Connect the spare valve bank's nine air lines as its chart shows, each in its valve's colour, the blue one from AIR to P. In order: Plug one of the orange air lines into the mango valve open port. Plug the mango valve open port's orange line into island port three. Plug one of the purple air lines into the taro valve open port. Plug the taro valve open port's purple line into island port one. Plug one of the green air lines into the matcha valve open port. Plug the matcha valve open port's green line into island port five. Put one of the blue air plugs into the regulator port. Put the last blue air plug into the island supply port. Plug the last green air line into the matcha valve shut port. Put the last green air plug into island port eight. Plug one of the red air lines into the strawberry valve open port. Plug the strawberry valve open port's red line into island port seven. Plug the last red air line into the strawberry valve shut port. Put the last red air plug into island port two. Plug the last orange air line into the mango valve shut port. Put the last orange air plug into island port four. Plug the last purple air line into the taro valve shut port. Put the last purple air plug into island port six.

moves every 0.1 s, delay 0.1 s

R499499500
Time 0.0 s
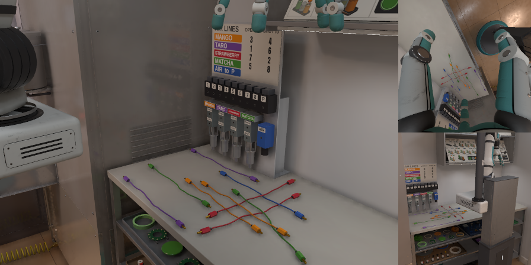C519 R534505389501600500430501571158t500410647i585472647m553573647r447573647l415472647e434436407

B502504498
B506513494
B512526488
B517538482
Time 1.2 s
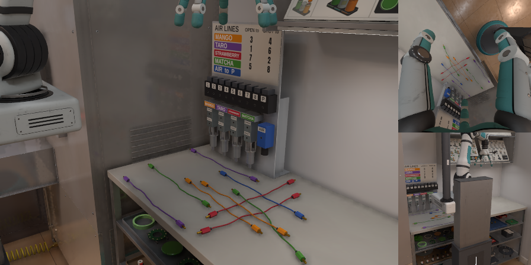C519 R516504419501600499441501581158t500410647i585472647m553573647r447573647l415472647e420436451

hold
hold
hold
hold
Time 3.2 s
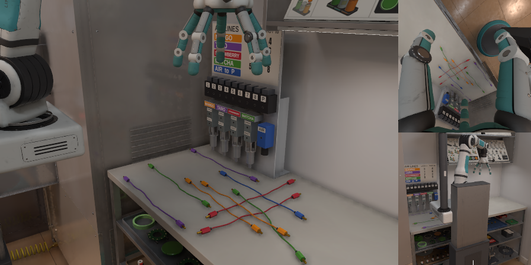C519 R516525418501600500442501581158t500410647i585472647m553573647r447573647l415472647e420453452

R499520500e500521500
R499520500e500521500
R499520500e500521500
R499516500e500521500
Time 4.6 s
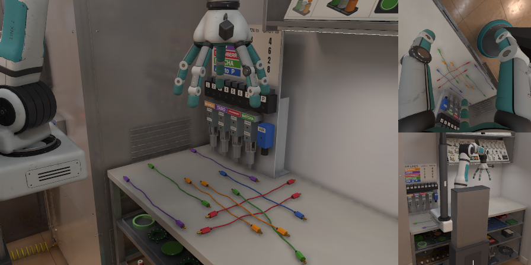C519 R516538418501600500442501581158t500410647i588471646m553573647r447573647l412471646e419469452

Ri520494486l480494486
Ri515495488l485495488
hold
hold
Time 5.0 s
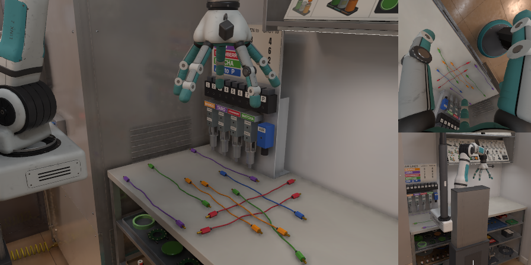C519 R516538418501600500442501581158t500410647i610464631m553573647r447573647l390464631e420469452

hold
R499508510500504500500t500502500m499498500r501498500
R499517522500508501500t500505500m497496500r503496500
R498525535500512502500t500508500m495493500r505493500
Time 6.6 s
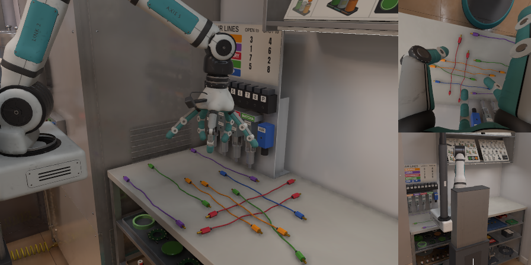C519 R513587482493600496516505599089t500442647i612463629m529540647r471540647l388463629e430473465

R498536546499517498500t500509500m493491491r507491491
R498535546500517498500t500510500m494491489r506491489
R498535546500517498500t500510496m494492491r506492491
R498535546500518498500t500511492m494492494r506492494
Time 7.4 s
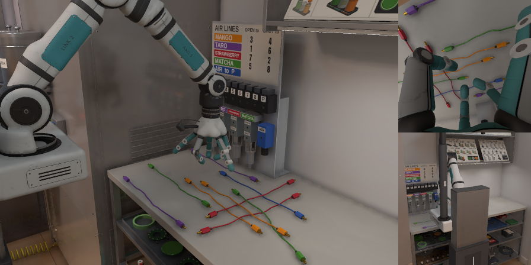C519 R512619523496600496564505576038t500468634i612463629m514520633r486520633l388463629e448487487

R498527534502515497500t500507499
R499520527502512497500t500505500
R500514519502509498500t500500498i499500501m497496497r503496497l501500501
R499508509t500502500i501500500m500499500r500499500l499500500
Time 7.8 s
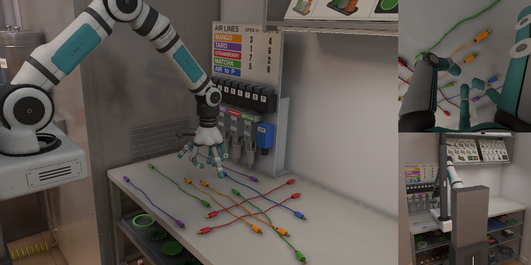C519 R511630538499600498579502561029t500476633i612463629m513518633r487518633l388463629e452495497

Rm501501500r499501500
R500499499501500499500
hold
hold
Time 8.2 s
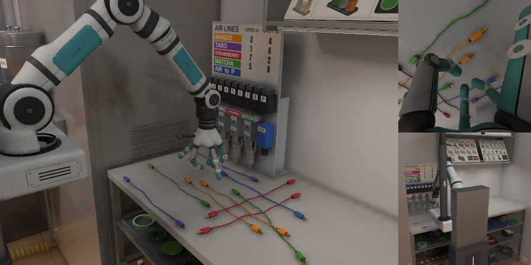C519 R511632540500600500580500559028t500478633i613463629m513518632r487518632l387463629e453497498

hold
hold
R500498498
hold
hold
R499499498
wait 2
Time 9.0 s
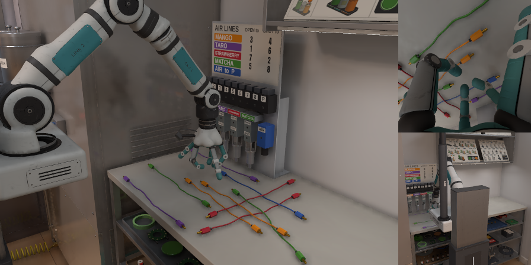C519 R511632539500600500580500559029t500478633i613463629m513518632r487518632l387463629e453496498

R498514499500505500500t500499500r500501500
R496529500500510500500
R495535501500511500500
R496532500501510500500
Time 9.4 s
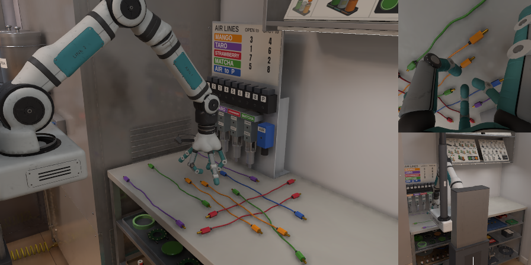C519 R510638539500600499585500553030t500477633i613463629m513518632r487519632l387463629e455500500

R497522499501507500500
R498511498
R499506499
R500506499
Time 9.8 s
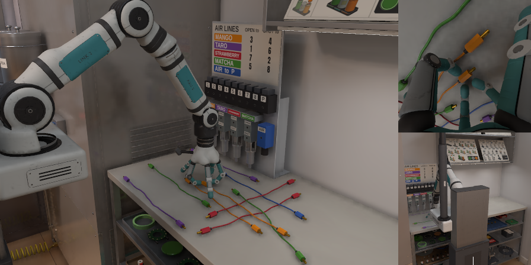C519 R509649540500600500590500544030t500477633i613463629m513518632r487519632l387463629e458506503

R500503499
hold
hold
R500501499
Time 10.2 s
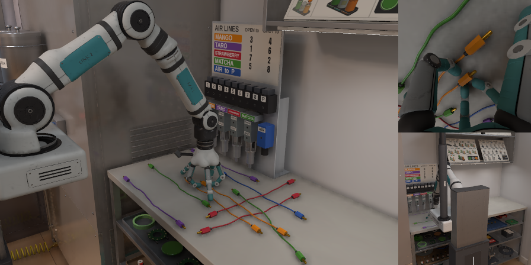C519 R509650540500600500590500544030t500477633i613463629m513518632r487519632l387463629e459507503

R500504499
hold
Rm501501501
Rt500499501r499500501
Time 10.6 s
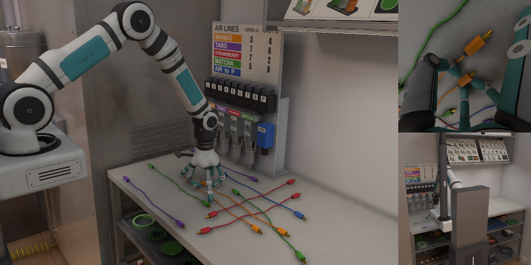C519 R510651540500600500590500544030t500477632i613463629m513518632r487518632l387463629e459507503

hold
Rm501502501
R500500499
R500498499m501502502r499501502
R500498499
Rm500500501
hold
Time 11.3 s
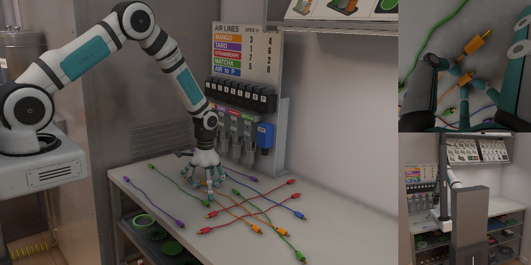C519 R510650540500600500590500544032t500476633i613463629m514519633r486519633l387463629e459507503

Rm500500499r500500499
Rt500502500m498498499r502498499
Rt500505500m497495500r504495500
Rt500505500m497496500r503496500
Rt500505500m497496500r503496500
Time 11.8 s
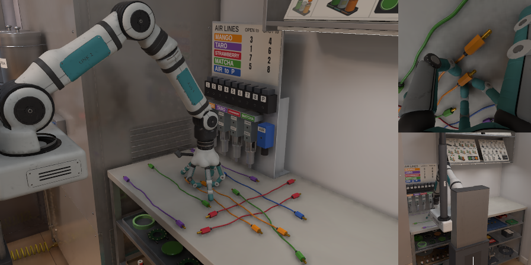C519 R510650540500600500590500544027t500478633i613463629m513517633r488517633l387463629e459507503

R500499499t500505500m497495500r503495500
Rt500505500m497496500r503495500
Rt500500499m497495499r500500499
Rt500499499m496495500
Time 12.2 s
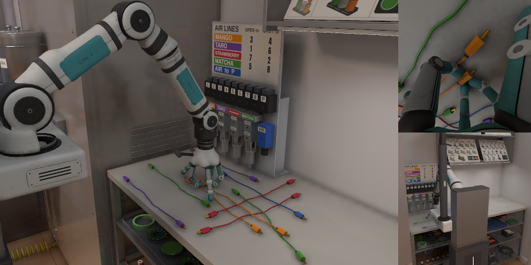C519 R510650540500600500590500544016t500484634i613463629m509512633r490513634l387463629e459507503

Rt500506496i499500501m498497497r504495496l501500501
Rt500514491i496501503m494492492r508489492l504501503
Rt500517487i494502505m492490488r509487489l506502505
Rt500515489i494502505m493490490r507488491l506502505
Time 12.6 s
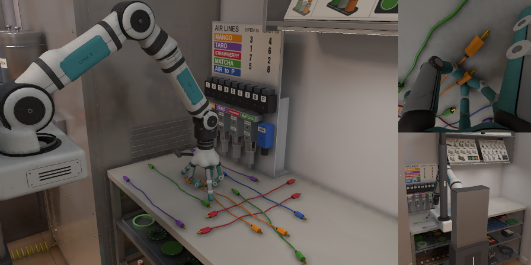C519 R510650540500600500590500544012t500485632i612464630m507510633r493512632l388464630e459507503

R500499498t500512491i494502505m495491492r505490493l506502505
R500496498i494502505l506502505
R499492499t500512491i494502504m495490491r506489492l506502504
R496484501500502500500i494502504l506502504
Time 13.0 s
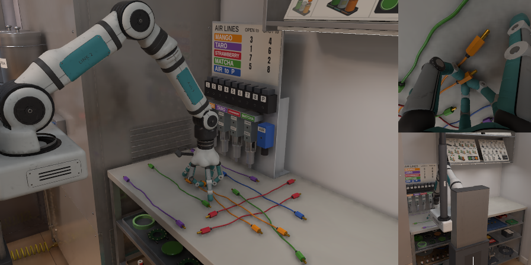C519 R510649540500600500590500544010t500486631i604466636m506511632r494512632l396466636e459507503

R494479502500503500500t500513490i494502504m494489490r506489491l506502504
R495485501500502500500i493502504l507502504
Ri493502504l507502504
R500499499
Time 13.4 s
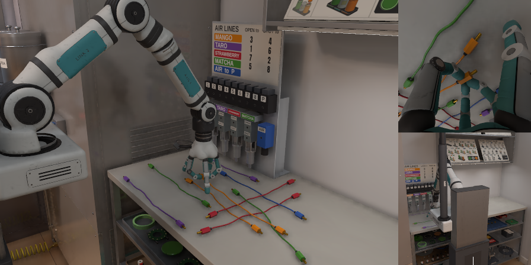C519 R508643541500600500591500542010t500486631i597469641m506511632r494512632l403469641e455502502

Ri495502502l505502502
R500499499i494502503l506502503
Ri492503503l508503503
Ri481506507l519506507
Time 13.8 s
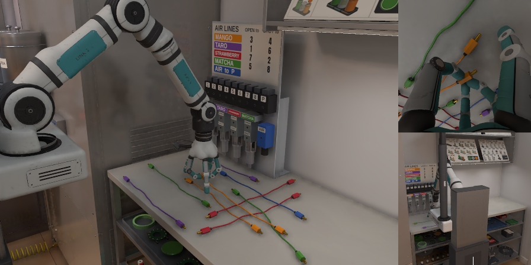C519 R508643541500600500591500542010t500486631i590471645m506511632r494512632l410471645e455502502

Ri481506506l519506506
Ri481506505l519506505
Ri486505502l520506503
Ri489504501l520506502
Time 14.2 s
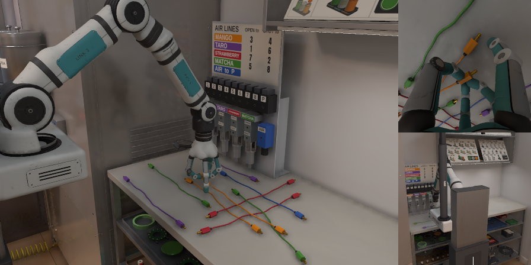C519 R508643541500600500591500542010t500486631i570477651m506511632r494512632l430477652e455502502

Ri492503500l520506500
Ri493502499r506488490l519507499
Ri494502499r506487489l519507498
hold
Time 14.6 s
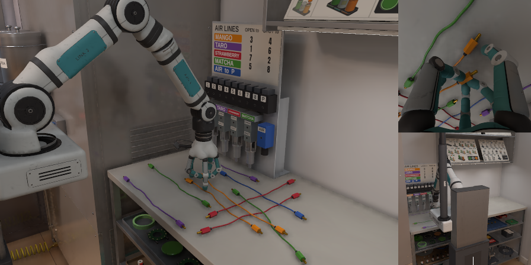C519 R508643541500600500591500542009t500489630i558482652m506512633r494513633l454485653e455502502

hold
hold
Ri496501498r498502500l506502497
Ri494502498r495506499l512504498
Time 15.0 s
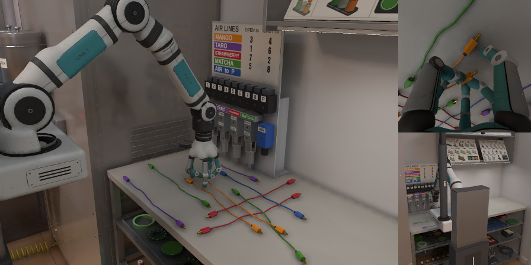C519 R508643541500600500591500542009t500490629i554483651m506511633r494512633l467490651e455502502

Ri494502498r490511508
Ri494502498r493508507l510503499
Ri494502497r496504505l512503497
Rt500507494r499502503l510503497
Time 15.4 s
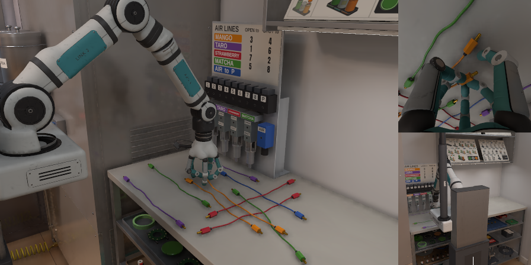C519 R508643541500600500591500542016t500491628i547485649m505513633r486521638l478493649e455502502

Rm496486489
hold
Rl504502498
Rr500499500l507503497
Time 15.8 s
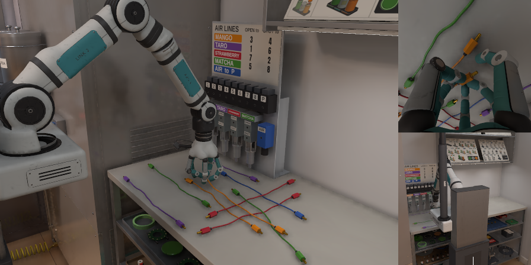C519 R508643541500600500591500542018t500491628i543486646m505513633r485523641l486495648e455502502

Rl509503496
Rl511504495
Rr504493501
Rl512504494
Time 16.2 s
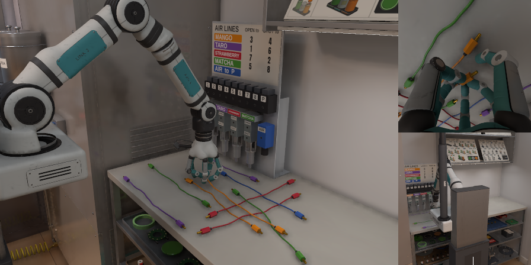C519 R508643541500600500591500542017t500491628i543486646m505513633r485523641l487496648e455502502

Rr504493501l512503493
Rr505493500l513503492
Rm494486488r505493500l512503493
Rr505493500l511503493
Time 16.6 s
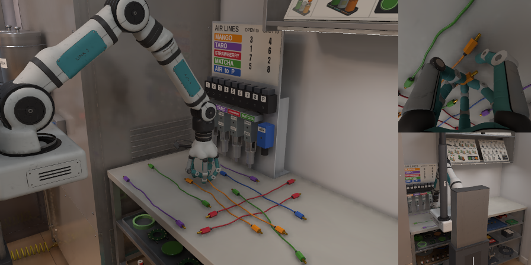C519 R508643541500600500591500542012t500491628i543486646m506513633r489515643l488496647e455502502

hold
hold
hold
hold
Rt500490512m505506499r497502503l501500499
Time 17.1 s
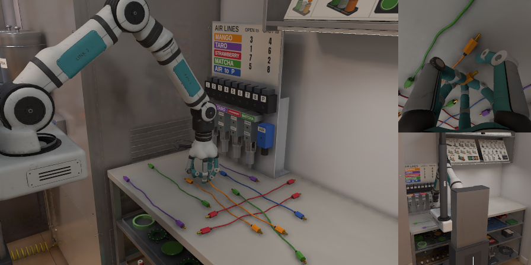C519 R508643541500600500591500542009t500491628i543486646m506513633r492512645l488496647e455502502

Rt500489513m510510507r496502504
Rt500487512m513510508r496501503
Rt500487510m510509507r499500501l502500499
Rt500490508m503505504r501499499l501500500
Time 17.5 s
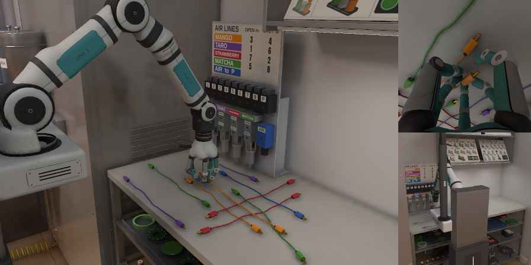C519 R508643541500600500591500542026t500481640i543486646m514521638r488514648l489496646e455502502

Rt500495504m498501501r502499498l500500501
Rt500501500l499500500
Rm498498500r501500499
hold
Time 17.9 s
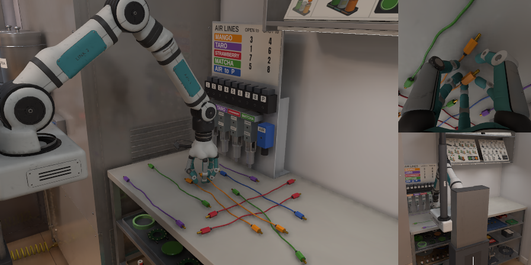C519 R508643541500600500591500542033t500472647i543486646m516524641r490513647l489496647e455502502

Rm499499500
hold
hold
hold
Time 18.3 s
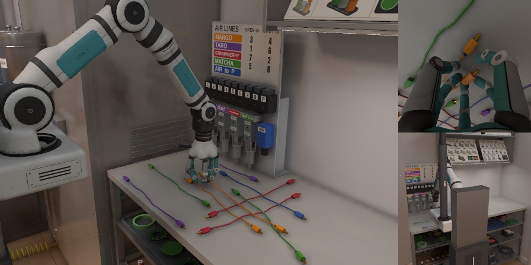C519 R508643541500600500591500542031t500473647i543486646m515523641r490513647l488496646e455502502

R500499499502500502500
R500499498506500505500
R501499497509500508500
R501498497511500510500
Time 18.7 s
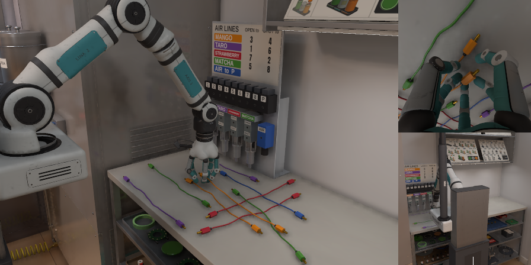C519 R508643541496600504591502542031t500473646i543486646m515523641r490513647l488496646e457502500

R501498498512500511500
R500499498513500512500
R501499498513500512500
R501499498513500511500
